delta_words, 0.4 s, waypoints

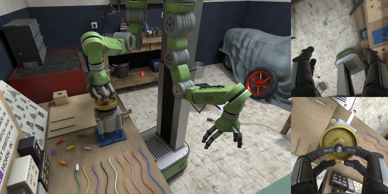R -204 414 655, 0 100 0, 83 0 -56, 21, tips 18 -18 131, 18 19 131, -18 18 130, -18 -18 131. L 340 576 535, 0 100 0, -100 0 -3, 126, tips 18 74 147, 18 -74 147, -18 -74 147, -18 74 147. Base. Camera 645, 0 52 85, 100 1 0

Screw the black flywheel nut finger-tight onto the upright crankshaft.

R right 6 near 2 ccw 20t500500500i500500500m500500500r500500500 L right 0 B500500500
